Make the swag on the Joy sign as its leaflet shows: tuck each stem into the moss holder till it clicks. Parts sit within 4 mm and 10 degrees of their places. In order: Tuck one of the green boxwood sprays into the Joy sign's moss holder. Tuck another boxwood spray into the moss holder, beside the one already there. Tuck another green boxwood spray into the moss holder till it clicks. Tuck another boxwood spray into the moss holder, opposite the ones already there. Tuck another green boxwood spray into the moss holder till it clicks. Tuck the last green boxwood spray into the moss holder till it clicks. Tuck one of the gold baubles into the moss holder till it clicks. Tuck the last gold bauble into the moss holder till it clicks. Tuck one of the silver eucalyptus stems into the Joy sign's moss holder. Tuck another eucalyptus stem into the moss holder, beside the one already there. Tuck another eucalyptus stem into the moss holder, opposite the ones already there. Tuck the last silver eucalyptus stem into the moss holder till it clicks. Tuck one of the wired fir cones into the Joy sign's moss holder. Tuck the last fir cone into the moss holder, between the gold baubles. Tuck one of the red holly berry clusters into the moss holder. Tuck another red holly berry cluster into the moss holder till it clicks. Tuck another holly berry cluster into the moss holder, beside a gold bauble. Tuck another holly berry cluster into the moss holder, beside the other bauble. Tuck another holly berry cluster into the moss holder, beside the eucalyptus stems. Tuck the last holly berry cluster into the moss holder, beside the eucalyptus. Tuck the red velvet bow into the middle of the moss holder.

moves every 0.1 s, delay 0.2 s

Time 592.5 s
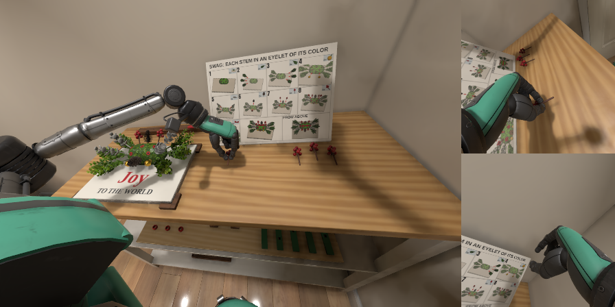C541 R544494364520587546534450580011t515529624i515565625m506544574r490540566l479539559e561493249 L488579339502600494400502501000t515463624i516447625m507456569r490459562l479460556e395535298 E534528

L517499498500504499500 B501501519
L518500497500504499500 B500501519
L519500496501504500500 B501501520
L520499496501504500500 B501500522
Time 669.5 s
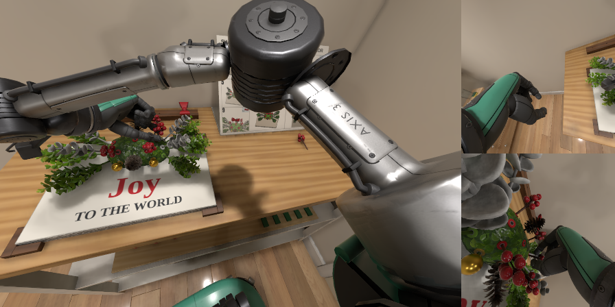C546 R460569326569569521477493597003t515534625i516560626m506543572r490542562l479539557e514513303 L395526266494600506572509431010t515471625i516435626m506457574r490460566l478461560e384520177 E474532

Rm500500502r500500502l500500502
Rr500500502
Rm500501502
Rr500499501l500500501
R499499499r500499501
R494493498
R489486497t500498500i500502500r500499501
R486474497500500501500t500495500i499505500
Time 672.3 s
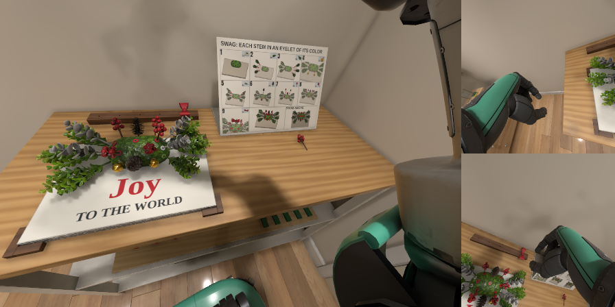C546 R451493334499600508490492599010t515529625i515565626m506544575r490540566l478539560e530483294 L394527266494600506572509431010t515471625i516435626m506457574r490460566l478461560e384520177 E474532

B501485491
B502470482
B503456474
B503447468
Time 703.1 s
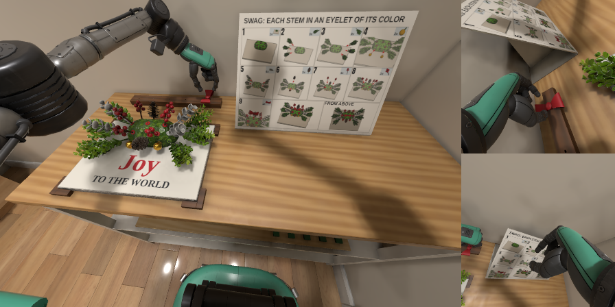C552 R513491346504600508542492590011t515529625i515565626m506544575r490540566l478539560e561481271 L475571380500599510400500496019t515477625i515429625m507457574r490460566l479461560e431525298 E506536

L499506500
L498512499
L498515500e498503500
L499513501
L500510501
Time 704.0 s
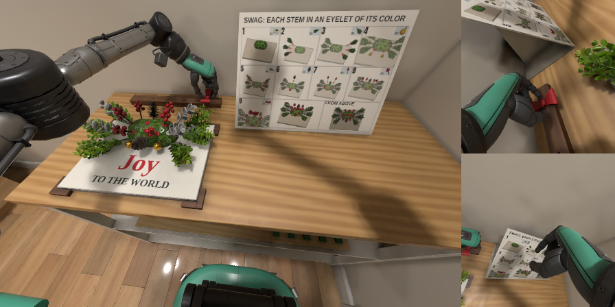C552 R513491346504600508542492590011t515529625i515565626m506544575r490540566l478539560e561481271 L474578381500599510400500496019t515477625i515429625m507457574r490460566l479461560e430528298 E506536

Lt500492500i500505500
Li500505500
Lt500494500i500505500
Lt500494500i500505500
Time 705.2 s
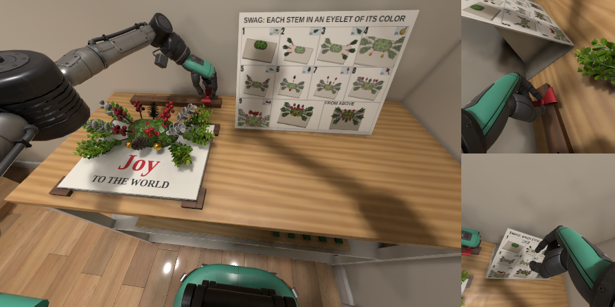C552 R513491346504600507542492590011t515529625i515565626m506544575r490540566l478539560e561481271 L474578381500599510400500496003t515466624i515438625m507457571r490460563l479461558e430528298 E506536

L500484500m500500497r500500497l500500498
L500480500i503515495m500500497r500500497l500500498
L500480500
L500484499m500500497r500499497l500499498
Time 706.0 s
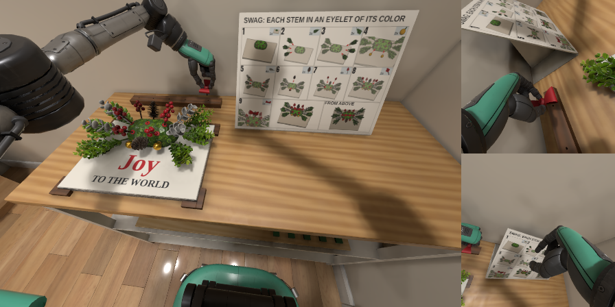C552 R513491346504600508542492590011t515529625i515565626m506544575r490540566l478539560e561481271 L474568381500599510400500496003t515465624i516438626m507456565r491459557l479459553e431524298 E506536

hold
hold
L496491495500498500500r500498499
L492483490500495500500
L488477486501489500500
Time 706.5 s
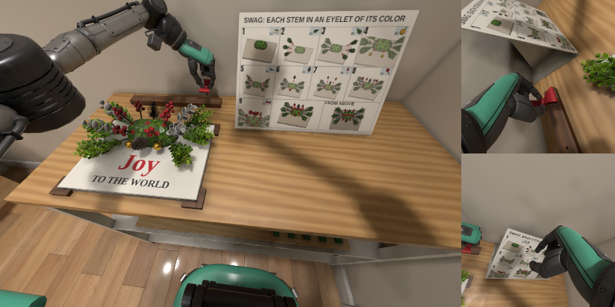C552 R513491346504600507542492590011t515529625i515565626m506544575r490540566l478539560e560481270 L473566379499599510400500494004t515465624i516438626m507455563r490458556l478458551e429523297 E506536

L488477484501484499500e457482482
L488478484500481499500
L489480484500480498500
L488482484500480499500
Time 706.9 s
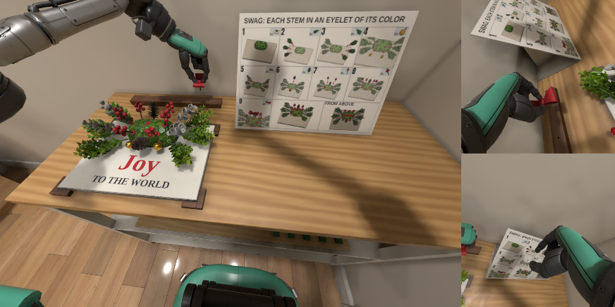C552 R513491346504600508542492590011t515529625i515565626m506544575r490540566l478539560e561481271 L469558374498599511404501471004t515465624i516438626m507455563r490457556l478458551e413517291 E506536

L487482484501481499500
L486484483501481499500
L485486481500480499500e476487475
L485489480500480499500e479487476
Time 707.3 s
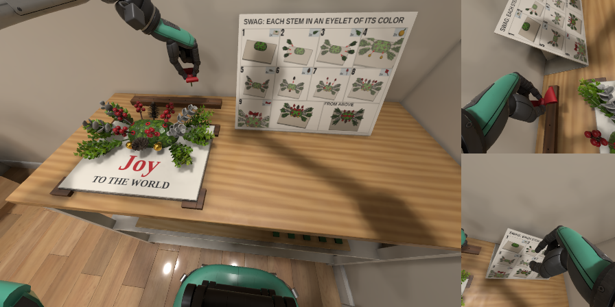C552 R513491346504600507542492590011t515529625i515565626m506544575r490540566l478539560e561481271 L464552367496599511415503448004t515465624i516438626m507455563r490457556l478458551e400512281 E506536

L484492480500480499500
L484495480501480499500
L483496480501480500500
L483499479500481500500
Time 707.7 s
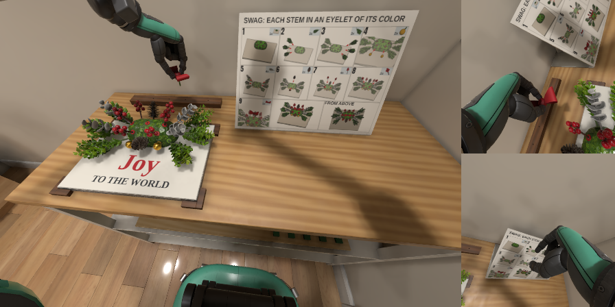C552 R513491346504600507542492590011t515529625i515565626m506544575r490540566l478539560e561481271 L457548358495599511436505423004t515465624i516438626m507455563r490457556l478458551e392508271 E506536

L483500479500481500500
L484501479501480500500
L484502479501480500500t502486496
L484504479501480500500
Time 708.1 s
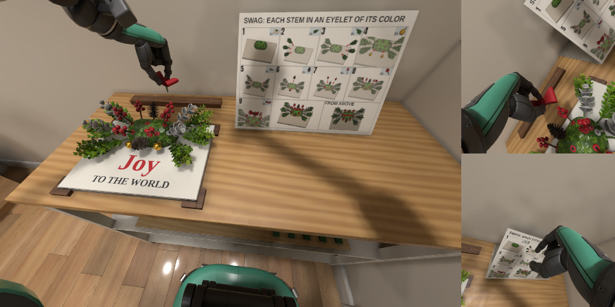C552 R513491346504600507542492590011t515529625i515565626m506544575r490540566l478539560e561481271 L450548350492599510457506410004t515465624i516438626m507455563r490457556l478458551e385509263 E506536

L484505480500480500500
L484506480500480500500
L483508480501481500500
L483513479501485500500
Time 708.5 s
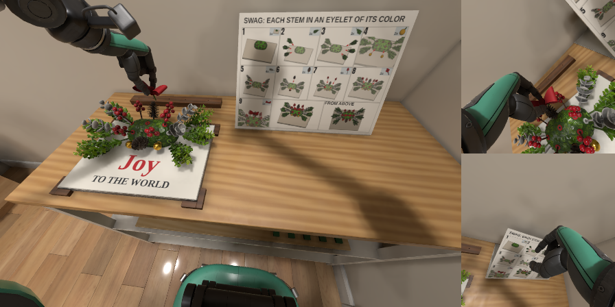C552 R513491346504600507542492590011t515529625i515565626m506544575r490540566l478539560e561481271 L444550341490599509484507401004t516466625i516439626m507455563r490457556l478458551e381512257 E506536

L484518480500489500500
L489520487
L496517494499498501500
L500510499
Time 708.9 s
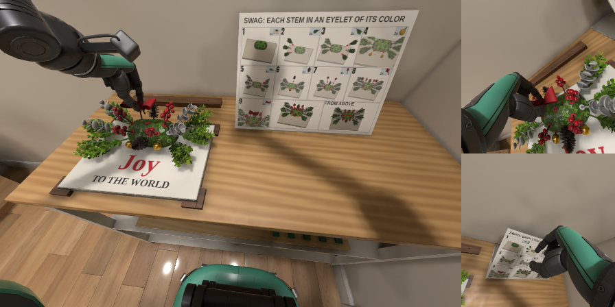C552 R513491346504600508542492590011t515529625i515565626m506544575r490540566l478539560e561481271 L437557334489599508501508400004t516466625i516439626m507455563r490457556l478458551e377519251 E506536

hold
L500500500
hold
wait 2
L500502500500500499500
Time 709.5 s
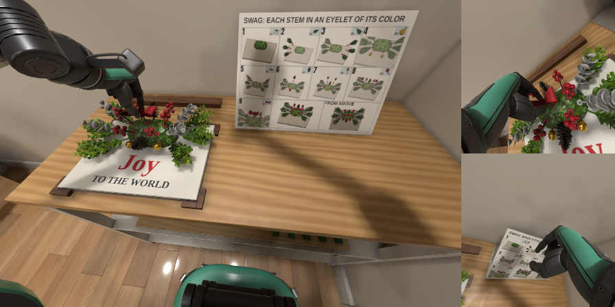C552 R513491346504600508542492590011t515529625i515565626m506544575r490540566l478539560e561481271 L437559333488599507501507400004t516466625i516439626m507455563r490457556l478458551e377519251 E506536

L500504500501499497500
L500505499
L500504499
L500504500
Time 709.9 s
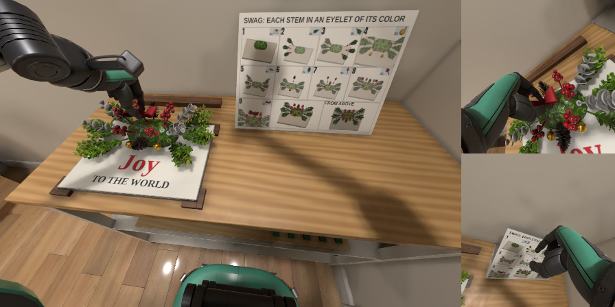C552 R513491346504600508542492590011t515529625i515565626m506544575r490540566l478539560e561481271 L437561333491599508502508400004t516466625i516439626m507455563r490457556l478458551e377520250 E506536

L500503500
L500502500
hold
hold
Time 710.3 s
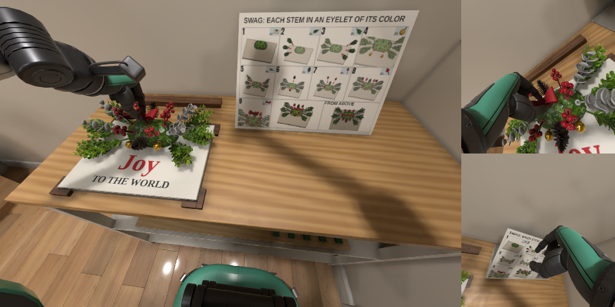C552 R513491346504600508542492590011t515529625i515565626m506544575r490540566l478539560e561481271 L437562333491599508502508400004t516466625i516439626m507455563r490457556l478458551e377521250 E506536

hold
hold
L500503500
L500506499
L500507499
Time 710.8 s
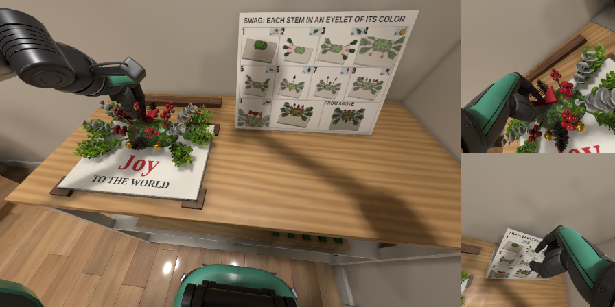C552 R513491346504600508542492590011t515529625i515565626m506544575r490540566l478539560e561481271 L437563334491599508502508400004t516466625i516439626m507455563r490457556l478458551e377521250 E506536

L500505500
L500504500
L500503500
hold
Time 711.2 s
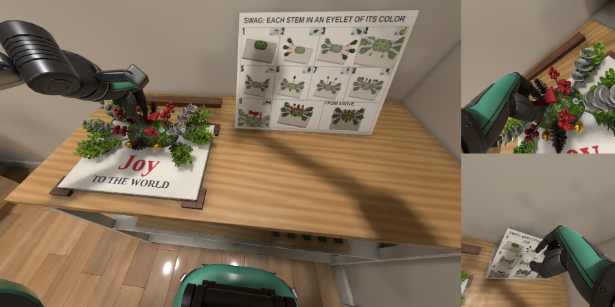C552 R513491346504600508542492590011t515529625i515565626m506544575r490540566l478539560e561481271 L437565334491599508502509400004t516465625i516438626m507455563r490457556l478458551e376521250 E506536

hold
hold
L500502499t503486496
hold
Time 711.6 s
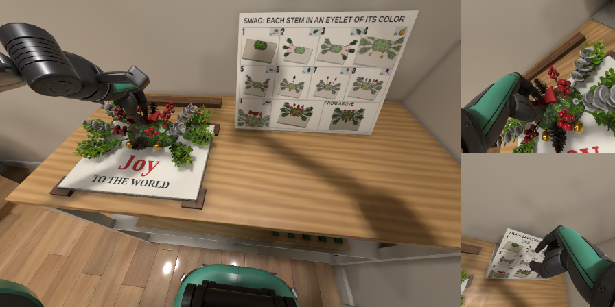C552 R513491346504600508542492590011t515529625i515565626m506544575r490540566l478539560e561481271 L437565334491599508502508400004t516466625i516438626m507455563r490457556l478458551e376521250 E506536

hold
L500501500
L500500500t502490497i501512496
Lt501497499i500504499
Lt500501500i500499500
Lt500501500i500499500
Lt500501500i500498500
Lt500502500i500498500
Lt500507500i500495500m500500502r500501501l500501501
Lt500509500i500494500m500501506r500501502
Lt500507500i499496500r500502506l500501504
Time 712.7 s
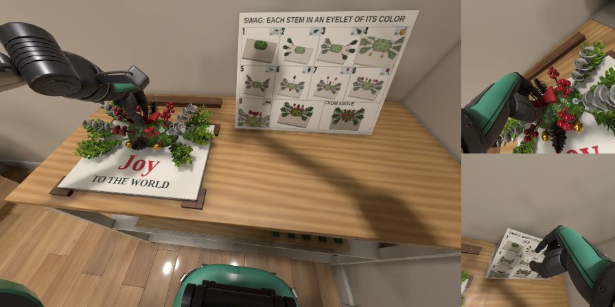C552 R513491346504600508542492590011t515529625i515565626m506544575r490540566l478539560e561481271 L437565333491599508502508400012t515471625i516433626m507455564r490458556l478459551e376521250 E506536

Lm499500506r500501504
Lm499500506l501501506
Lm500500502r500502503l500500503
L500498499m500500502r500502503l500500503
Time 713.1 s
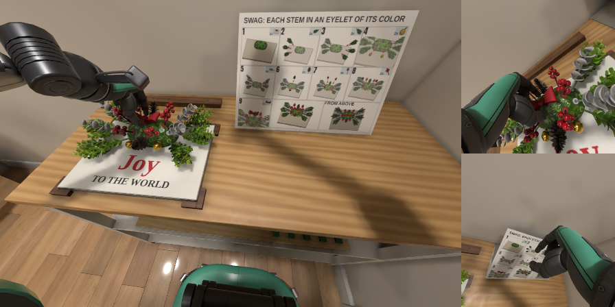C552 R513491346504600508542492590011t515529625i515565626m506544575r490540566l478539560e561481271 L437565333491599508502508400018t515476625i515430626m506456572r490459561l478460557e376521250 E506536

L501490499m500500502r500501503l500500502
L501480498t500501500i500499500
L499469499500498499500t500507500i500494500r500499502
L497460500500496498500t500512500i500488500l501501501
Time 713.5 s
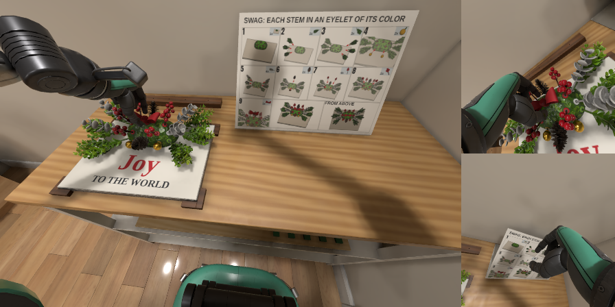C552 R513491346504600508542492590011t515529625i515565626m506544575r490540566l478539560e561481271 L437560333491599508503508400019t515477625i515429626m506457574r490461564l478460559e377521250 E506536

L494453501500493497500t500516500i500484500
Rt500499500i500501500 L491450501501490497500t500518499i500483499
Rt500493500i500507500 L489450502501489496500t500515499i500486499
Rt500488500i500512500 L490454502501489496500
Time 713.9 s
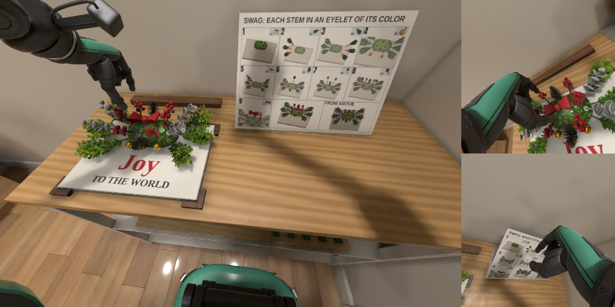C552 R513491346504600508542492590011t515529625i515565626m506544575r490540566l478539560e561481271 L435543333494599508512509401044t515493625i515412626m506456574r490460566l479461560e378517251 E506536

Rt500484500i500516500 L491462502500492497500t500504500
Rt500482500i500517500 L494472502500495498500
Rt500482500i500518500 L496484501
Rt500485500i500514500
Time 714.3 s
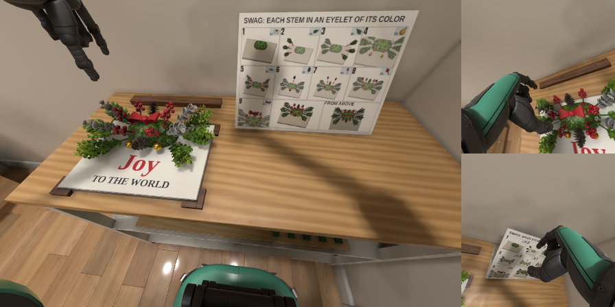C552 R513491346504600508542492590036t515512625i515582626m506544575r490540566l478539560e561481271 L431527334498600508524508403057t515502624i515404625m506456574r490460566l479461560e379512253 E506536

Ri500508499
hold
hold
hold
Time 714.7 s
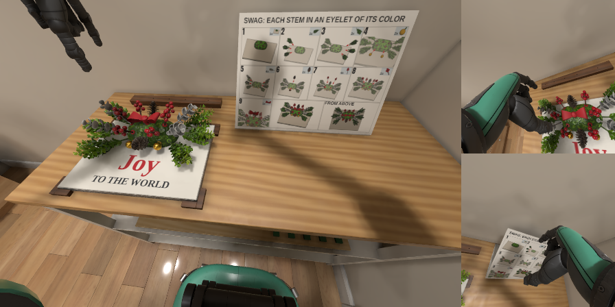C552 R513491346504600508542492590057t515497625i515596625m506544575r490540566l478539560e561481271 L431525334498600508525509403057t515502624i515404625m506456574r490460566l479461560e380511253 E506536

hold
hold
hold
hold
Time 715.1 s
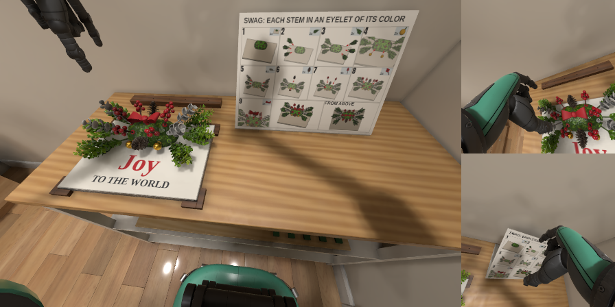C552 R513491346504600508542492590058t515497625i515596625m506544575r490540566l478539560e561481271 L431526334498600508525509403057t515502624i515404625m506456574r490460566l479461560e380511253 E506536

hold
hold
hold
hold
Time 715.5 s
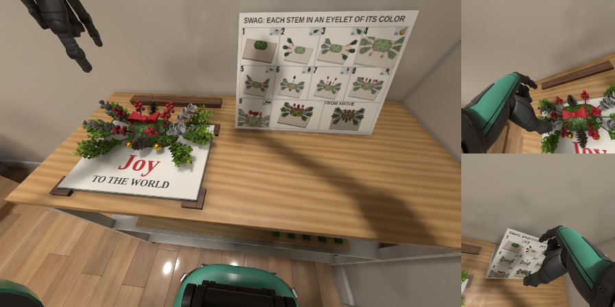C552 R513491346504600508542492590058t515497625i515596625m506544575r490540566l478539560e561481271 L431526334498600508525509403057t515502624i515404625m506456574r490460566l479461560e380511253 E506536

done
